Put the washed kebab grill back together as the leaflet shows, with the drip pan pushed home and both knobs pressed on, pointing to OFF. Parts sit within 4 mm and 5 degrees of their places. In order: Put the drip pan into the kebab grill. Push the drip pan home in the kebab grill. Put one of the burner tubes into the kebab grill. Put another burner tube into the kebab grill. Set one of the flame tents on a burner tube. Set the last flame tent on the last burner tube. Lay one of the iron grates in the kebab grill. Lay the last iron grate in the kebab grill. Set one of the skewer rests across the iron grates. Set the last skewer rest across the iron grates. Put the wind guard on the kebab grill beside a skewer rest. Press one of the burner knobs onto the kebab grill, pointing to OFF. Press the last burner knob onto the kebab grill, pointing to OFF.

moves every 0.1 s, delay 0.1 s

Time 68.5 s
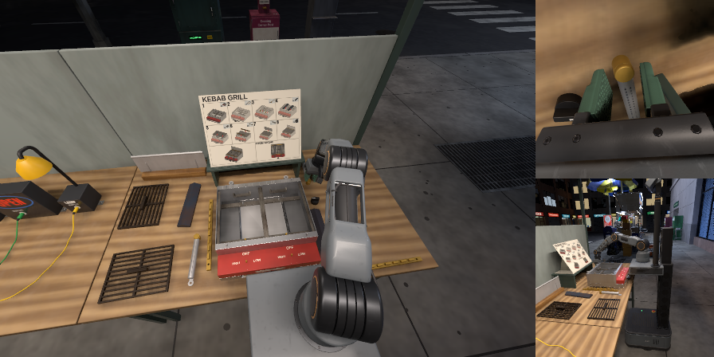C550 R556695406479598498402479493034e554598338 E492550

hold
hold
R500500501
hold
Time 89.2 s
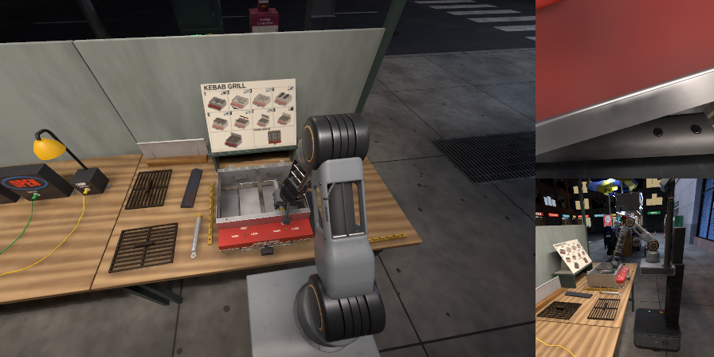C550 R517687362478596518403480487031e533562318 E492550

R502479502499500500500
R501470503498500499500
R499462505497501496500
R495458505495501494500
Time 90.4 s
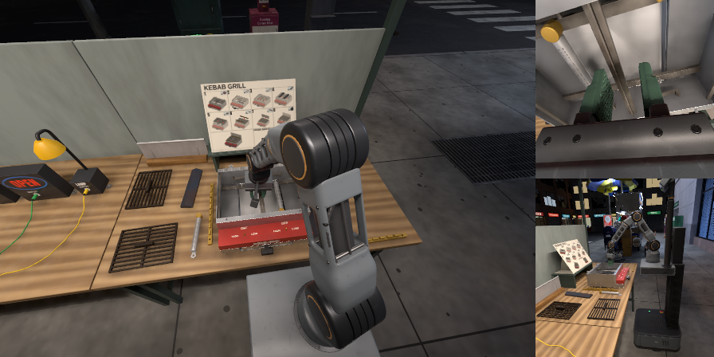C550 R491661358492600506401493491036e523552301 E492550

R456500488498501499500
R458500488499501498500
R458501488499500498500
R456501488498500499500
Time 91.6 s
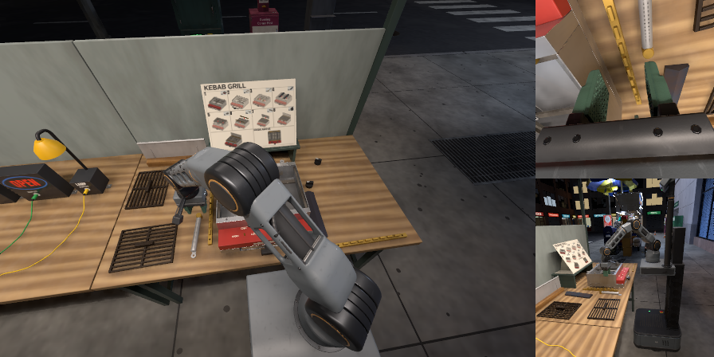C550 R436667344500600500400500492043e493568301 E492550

R482539498500500501507
R487542499
R494539500
R498534501
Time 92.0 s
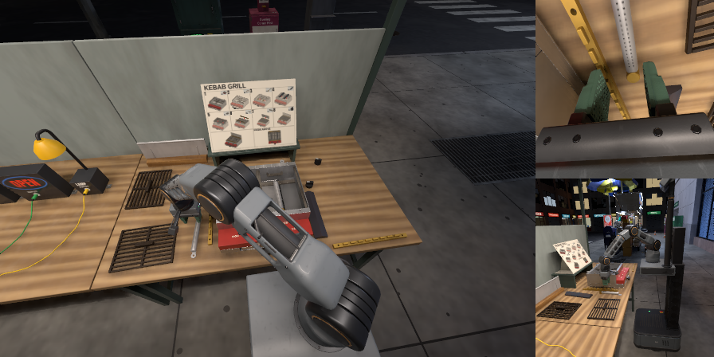C550 R429684343500600500400500492040e484581303 E492550

R500525501
R501516501
R501507500
hold
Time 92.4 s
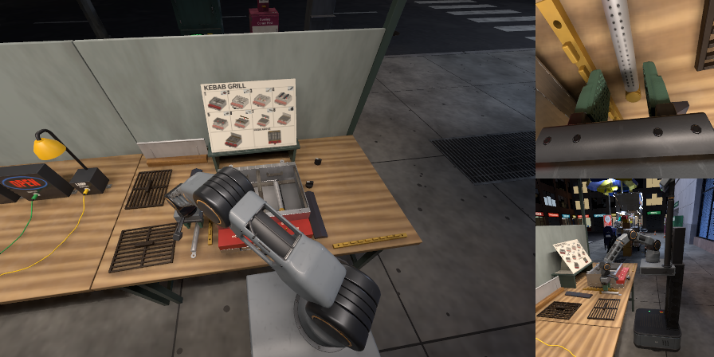C550 R429693343500600500400500492040e481588305 E492550

hold
R500501500
R500503500
R500507500
R500511500
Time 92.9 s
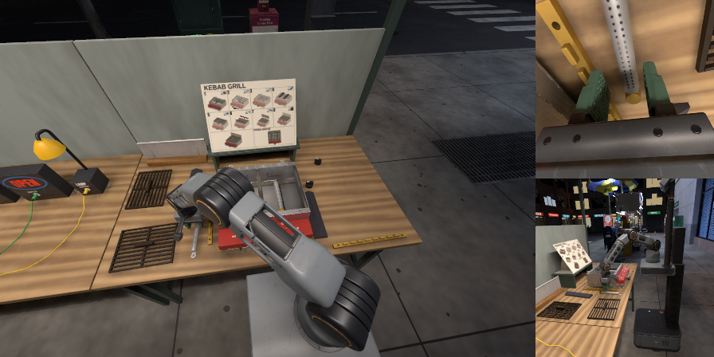C550 R429694343499600500400499492040e481589305 E492550

R500514500
R499514500500500499500
R499513500
R499512500
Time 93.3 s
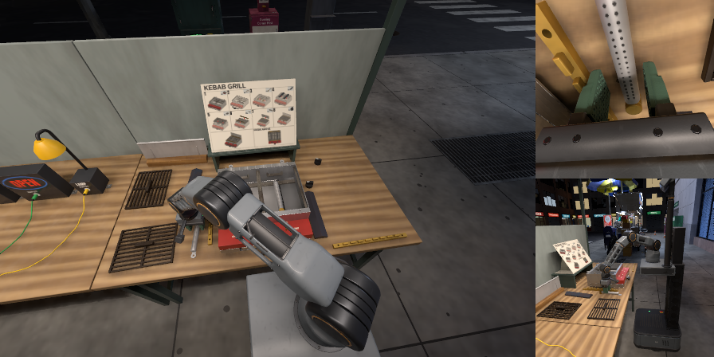C550 R428699343500600500400500492040e480593306 E492550

R499509500
R499505500
hold
R501501500
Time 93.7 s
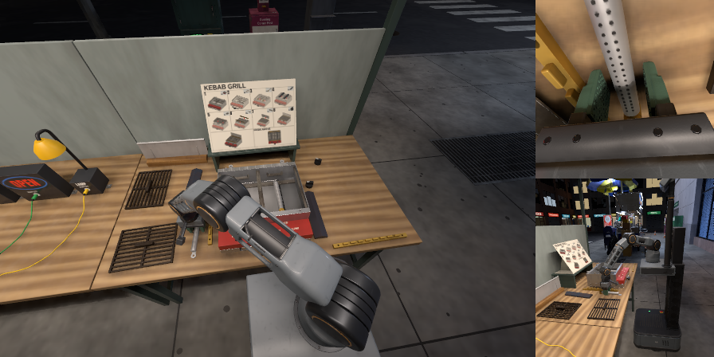C550 R428703343500600500400500492040e479596307 E492550

hold
hold
R500500500500500500460
hold
hold
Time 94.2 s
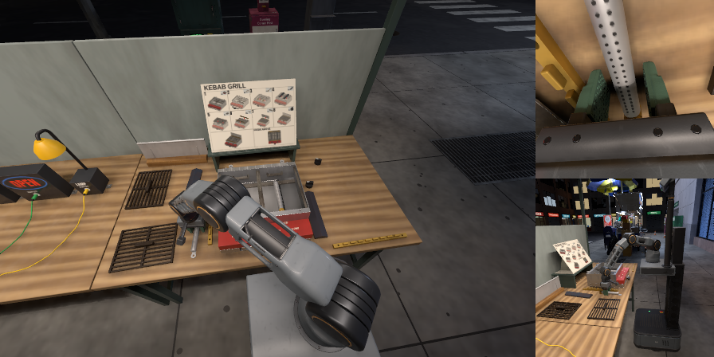C550 R428703343500600500400500492040e479596307 E492550

hold
hold
hold
hold
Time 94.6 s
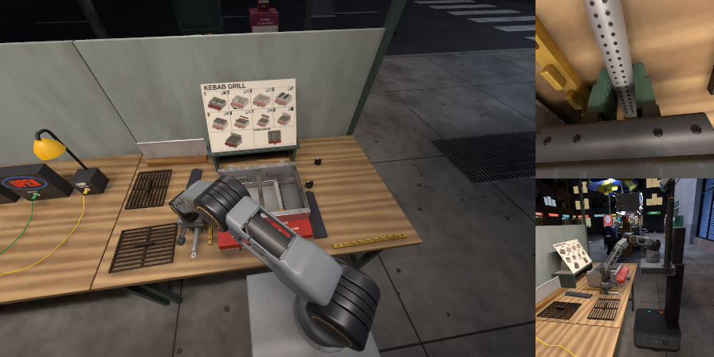C550 R428703343500600500400500492022e479596307 E492550

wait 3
R499495500
R499489501
R500478500
R501467500500499500500
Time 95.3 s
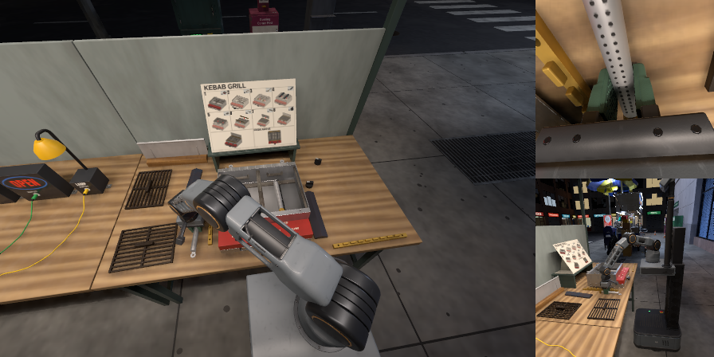C550 R428701343500600500400500492021e479595306 E492550

R502459500500495500500
R502456501500490500500
R503460501500485500500
R503467502499482500500
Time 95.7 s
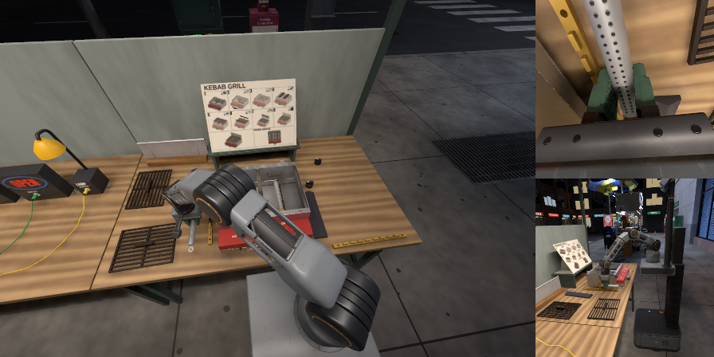C550 R428685343500600500401500485021e483584304 E492550

R503472503499481500500
R503475503500482500500
R503476503500481500500
R504478502500481500500
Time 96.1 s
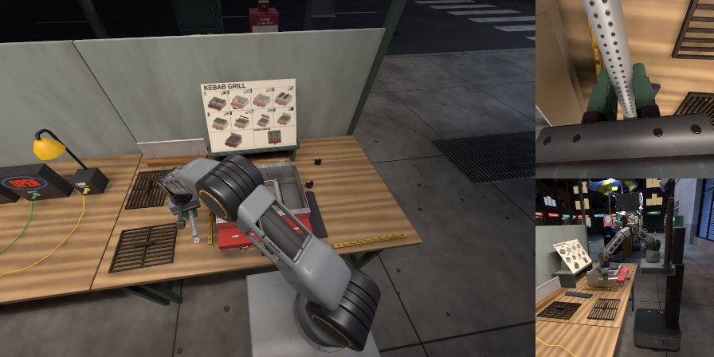C550 R430673344500600500409500459021e487576302 E492550

R505482502500481500500
R507486502500481500500
R508488503500481500500
R509490504500481500500
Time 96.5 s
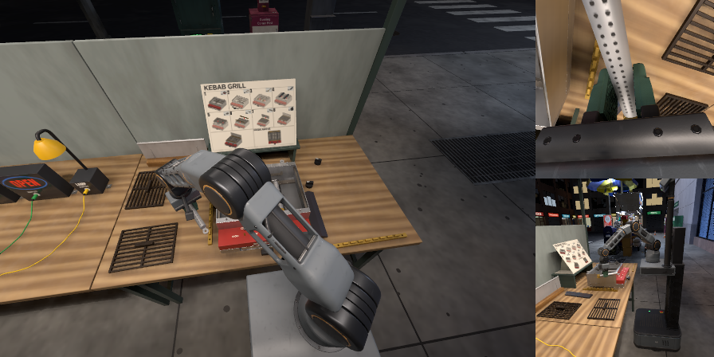C550 R431666345499600500422500437021e490571301 E492550

R509492504500481500500
R510494504500482499500
R510495504500482499500
R510496504500481500500
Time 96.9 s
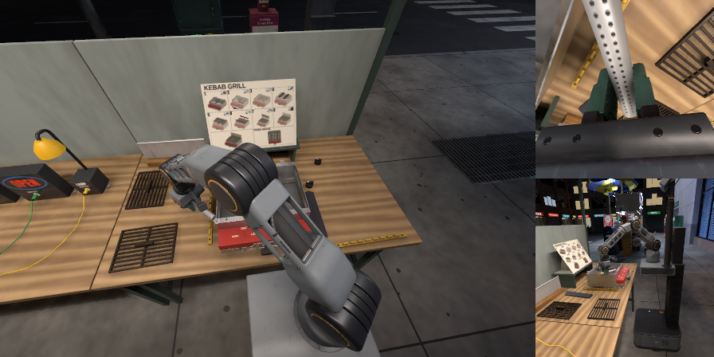C550 R436662347500600500446500416021e493569301 E492550

R511498504500481500500
R511498505500481500500
R511498505500481500500
R511498504500481500500
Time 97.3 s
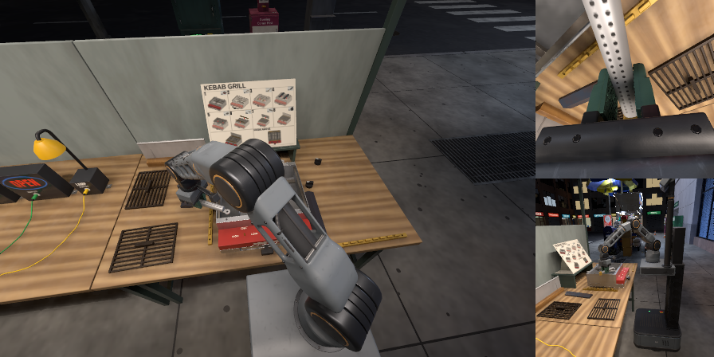C550 R440661349500600500472500404021e495567302 E492550

R512499504500481500500
R512499505500481499500
R512499505500481499500
R511498505500481500500
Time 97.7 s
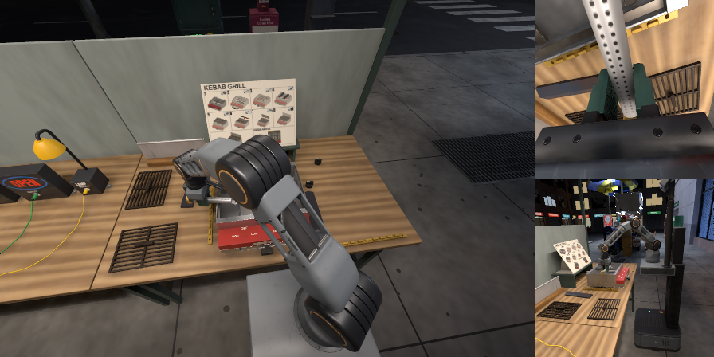C550 R445660351500600500500500400021e498565302 E492550

R511499505500481500500
R512500505500482500500
R512500505500481500500
R512499505500481500500
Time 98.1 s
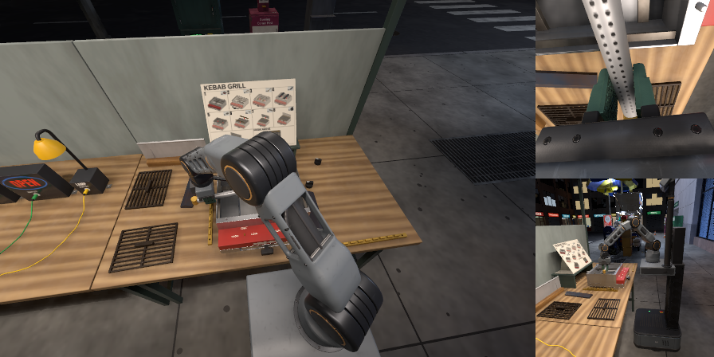C550 R449660352500600500525500403021e500564303 E492550

R512499505500482500500
R512498504500481500500
R512498504500481499500
R512499504500481499500
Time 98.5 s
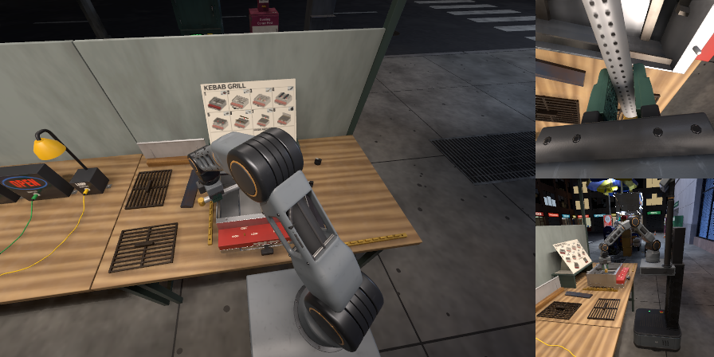C550 R454660355500600500551500414021e503562304 E492550

R511499505500481500500
R511499505500481500500
R512499505500481500500
R512500505500481500500
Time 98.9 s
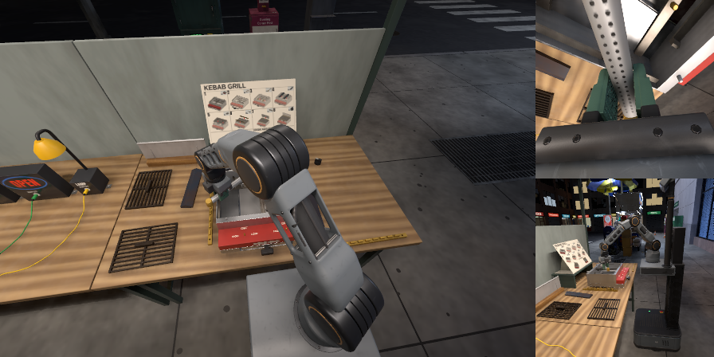C550 R460660357500600499576499435021e505561304 E492550

R512500505500481500500
R512500505501481500500
R512500504501481500500
R513501504500481500500
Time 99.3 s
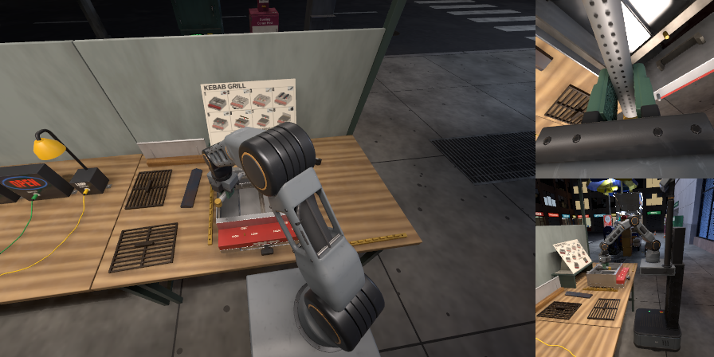C550 R465660359500600500591500459021e507560305 E492550

R514502506500481500500
R514503506500481500500
R515506505500482500500
R515510504500482500500
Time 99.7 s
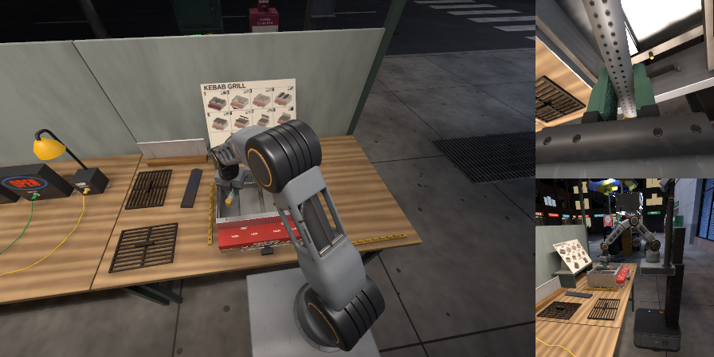C550 R471661361500600500599500486021e510560306 E492550

R514521504500483500500
R512530504501486500500
R507535503500492500500
R503534501500497500500
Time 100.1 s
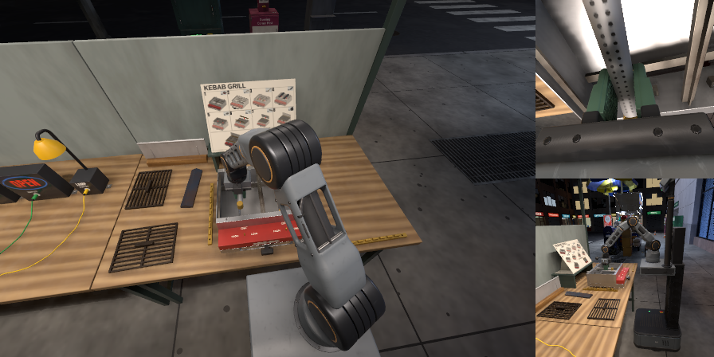C550 R476670363500600500599500511021e510563310 E492550

R500524501
R500514500
R500505500
hold
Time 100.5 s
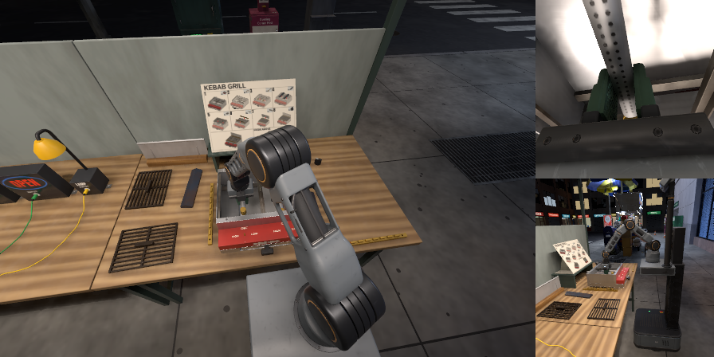C550 R477681363500600500599500513021e508569315 E492550

hold
R500500500
R500502499
R499503499
R499504498
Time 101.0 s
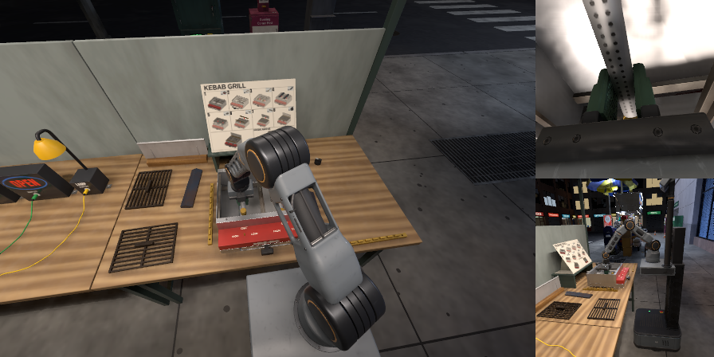C550 R477682363500600500599500513021e508569315 E492550

R499504498500499500500
R499505498
R499504499
R499502499
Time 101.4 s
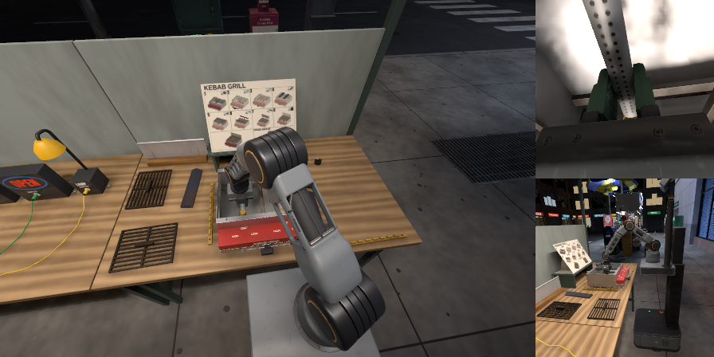C550 R477684363500600500599500514021e507570315 E492550

hold
R500500500
hold
hold
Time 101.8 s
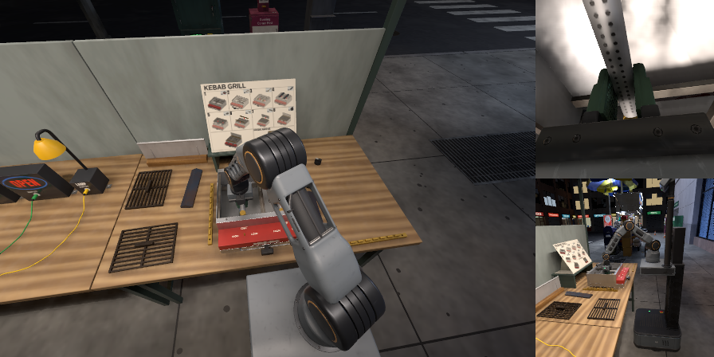C550 R476685362500600500599500514021e506571316 E492550

hold
R501500500
R501502500
R501503500
R501502500
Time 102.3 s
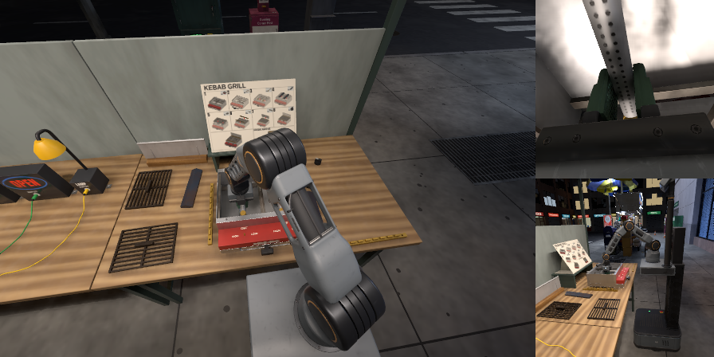C550 R477685362500600500599500514021e506571316 E492550

R501502500
R500503500
R500503500
R500502500
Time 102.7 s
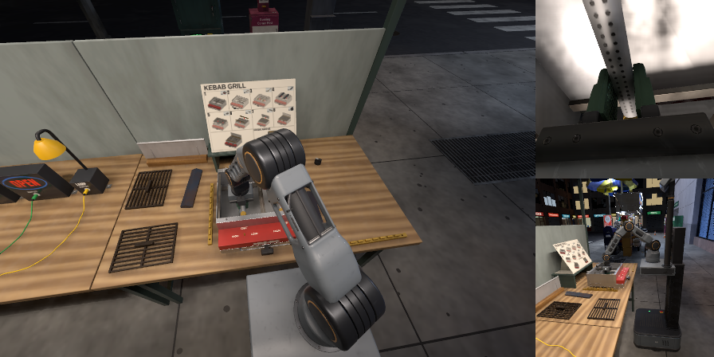C550 R477686362500600500599500514021e506572316 E492550

R500502500
R500503500
R500503500
R500502500
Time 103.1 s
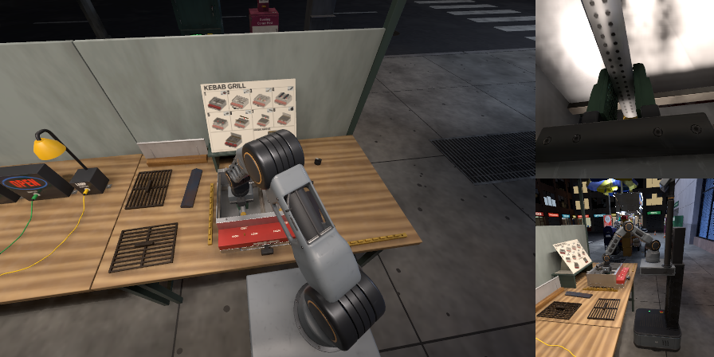C550 R477688362500600500599500514021e506572317 E492550

R500502500
R500503500
R501503500
R500499500
hold
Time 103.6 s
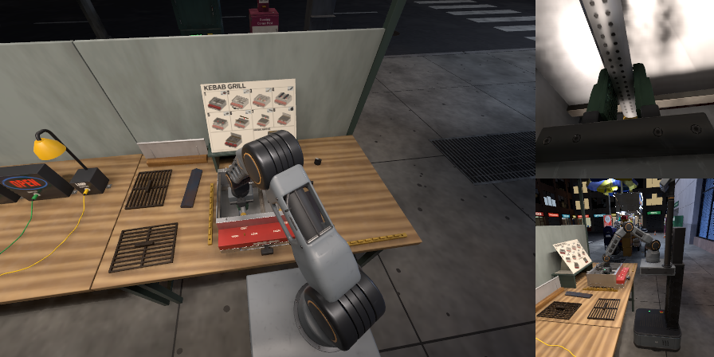C550 R477689362500600500599500514021e506573318 E492550

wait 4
R501500500500500500515
hold
hold
hold
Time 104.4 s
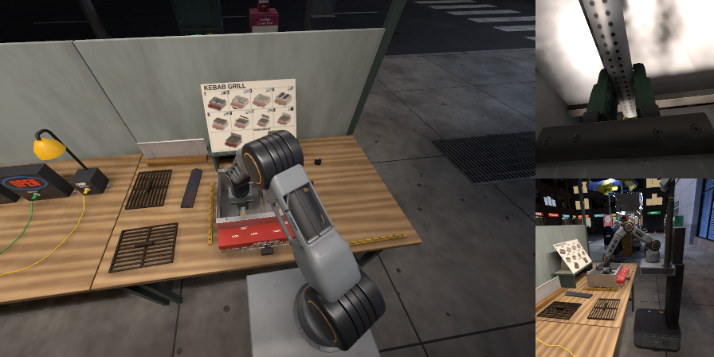C550 R477689362500600500599500514021e506573317 E492550

hold
R500500500
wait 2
R500495500
R500489500
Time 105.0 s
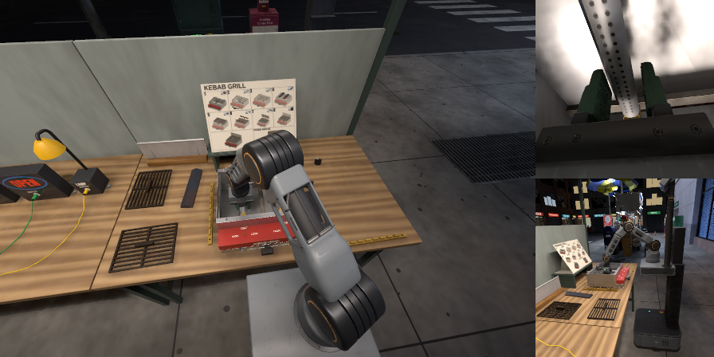C550 R477689362500600500599500514036e506573317 E492550

R499479500
R500471500500501500500
R503464500500506500500
R507463500500511500500
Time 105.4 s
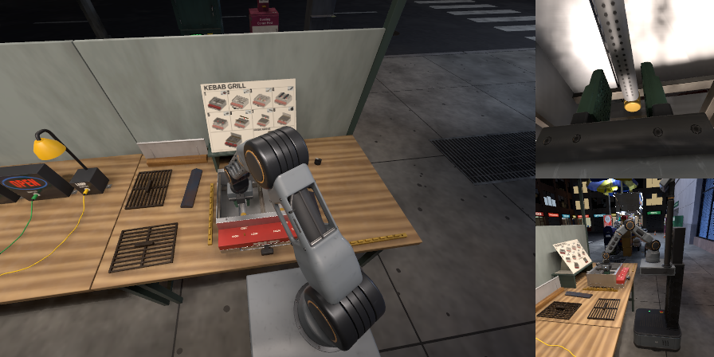C550 R477681362500600500599500513036e508568314 E492550

R510469501500515500500
R512477501500518500500
R512485502500519500500
R513488502500519500500
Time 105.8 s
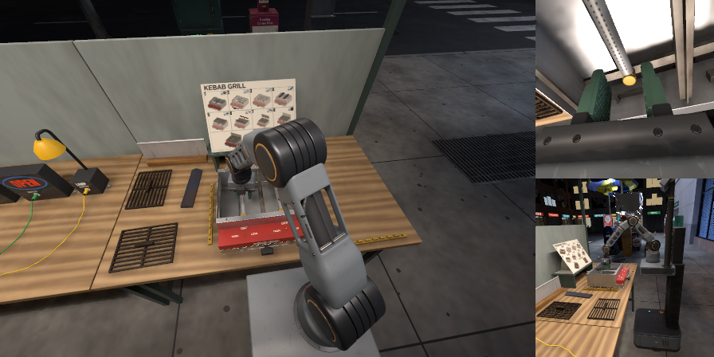C550 R480668363500600500600500496036e513560309 E492550

R514491501499519500500
R514492501500519500500
R515494501500519500500
R516496500500518500500
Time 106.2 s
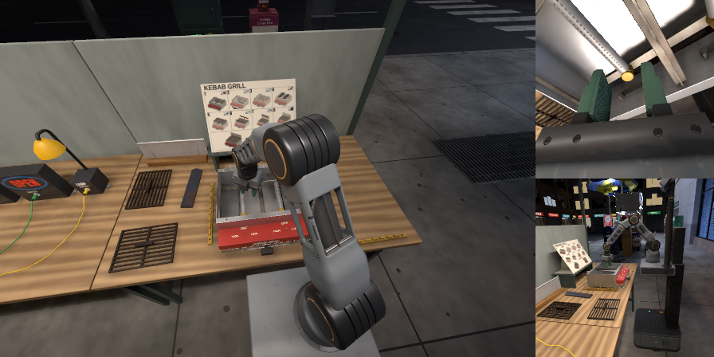C550 R486663363500600500594500465036e517557307 E492550

R517496500500518500500
R517496500500519500500
R517498500500519500500
R517499500500519500505
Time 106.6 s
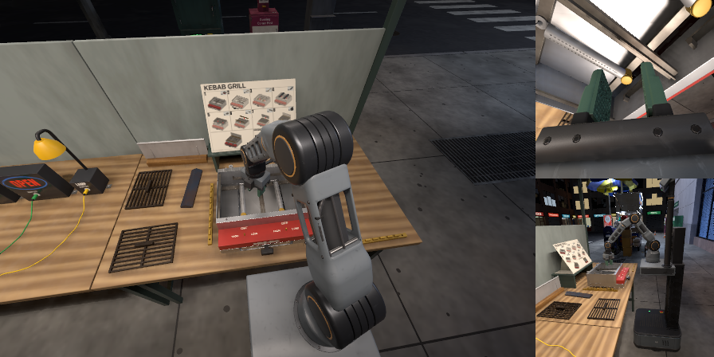C550 R492661363500600501582501443036e520555306 E492550

R518500499500518500500
R517500499500518500500
R517500499500519499500
R516500499500519499509
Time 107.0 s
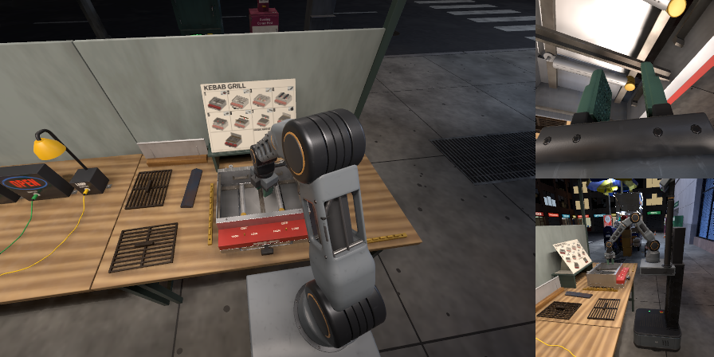C550 R500661363499600501563501423036e524553305 E492550

R516500500500518500500
R517500500500518500504
R518501500500519500500
R518501500500519500503
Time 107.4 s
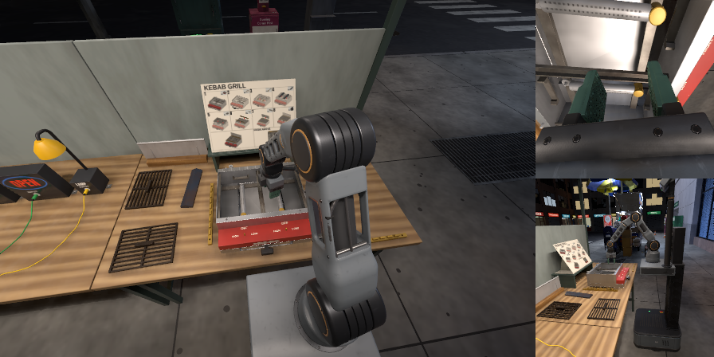C550 R508661363500600501536501407049e527552304 E492550

R518500499499519500500
R518499499499519500504
R518499500500519500500
R518499500500519500503
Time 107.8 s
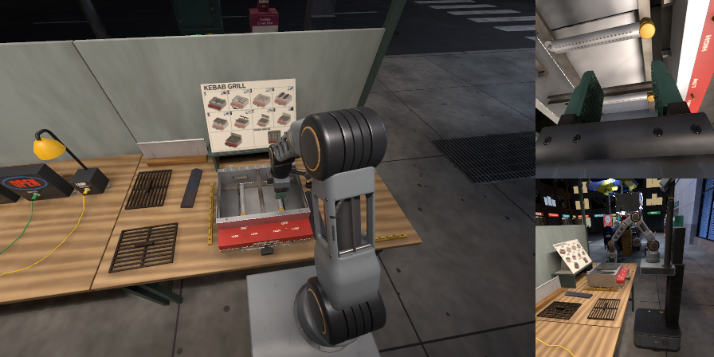C550 R515661363500600500509500400056e530552304 E492550

R518500499500518500500
R517500499500518499504
R517499500500519499500
R517499500500519500500
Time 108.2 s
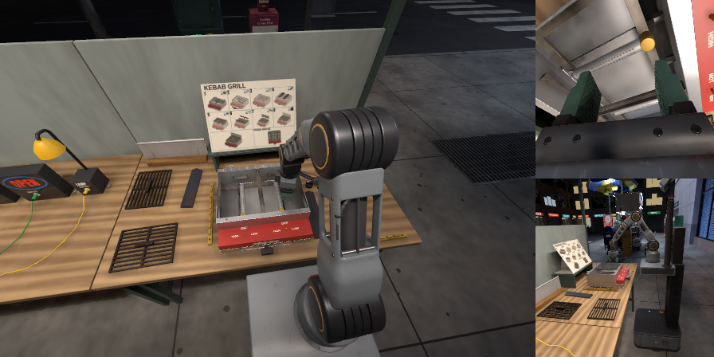C550 R523661362500600500481500402063e533551304 E492550

R518500499500519500500
R517501499500518500500
R517501499500518500500
R517501499500519500505
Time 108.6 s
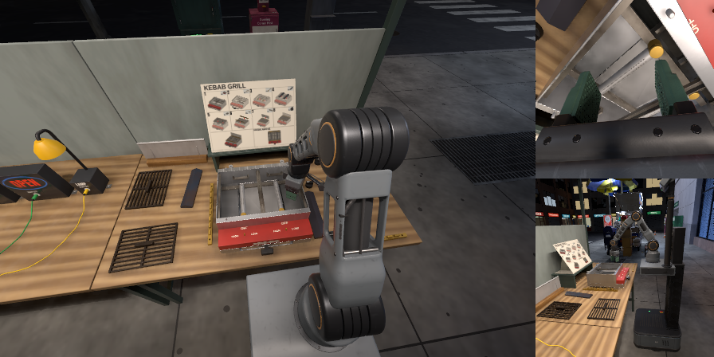C550 R529661362500600500457500410063e536550303 E492550

R517500499500519500500
R517500500500519500500
R517500500500519499500
R517500500500518499505
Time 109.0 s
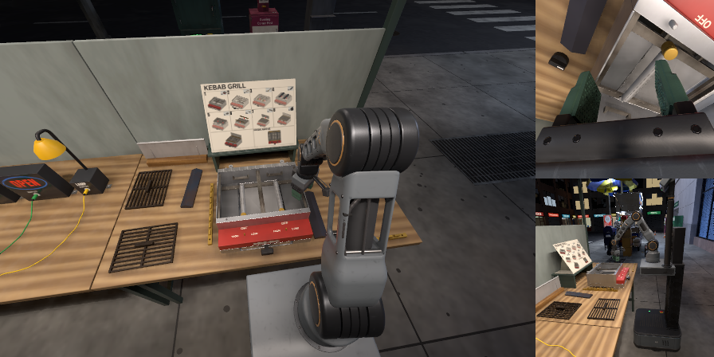C550 R537661362500600500434500425063e539550303 E492550

R517500499500518500497
R518501499500519500500
R518502499500519500500
R518503500500519500500
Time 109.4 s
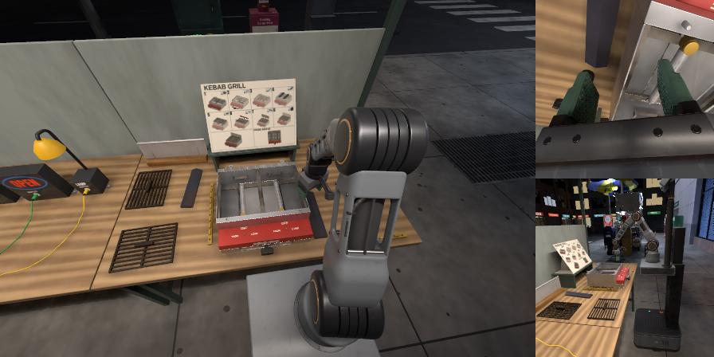C550 R545661362500600500414500449067e542550303 E492550

R518506500500519500500
R518511500500518500500
R516518500500515500500
R513523500500512500500
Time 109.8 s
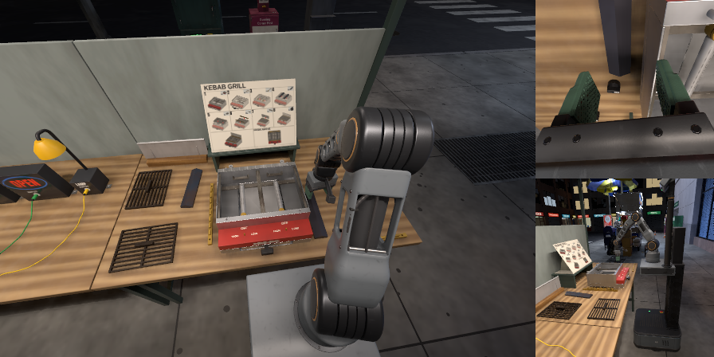C550 R552663362500600500404500472065e546552305 E492550

R509520500500508499500
R505513500500504499500
R502506499
hold
